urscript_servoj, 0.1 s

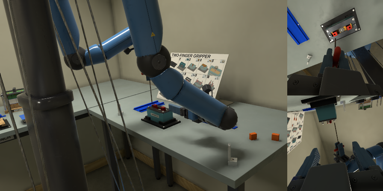R joints 31 0 53 79 -105 51, 355 -135 921, 22 98 0, -98 22 0, 80. L joints -27 1 112 0 -113 -19, 395 58 1014, 0 0 -100, -72 -69 0, 16. Torso joints 843. Base. Camera -410 -699 1238, 68 68 -27, 68 -72 -10
servoj([0.5449, -0.0054, 0.9184, 1.3718, -1.8243, 0.8909]) # right
rq_move(37) # right
servoj([-0.4649, 0.0226, 1.9562, 0.0012, -1.9753, -0.3402]) # left
rq_move(213) # left
set_torso([0.843])
set_base([0.000, 0.000, 0.0000])

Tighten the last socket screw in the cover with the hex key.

servoj([-0.5020, 0.0575, 1.9210, 0.0061, -1.9813, 0.1089]) # left
rq_move(231) # left
set_base([0.000, 0.000, 0.0005])
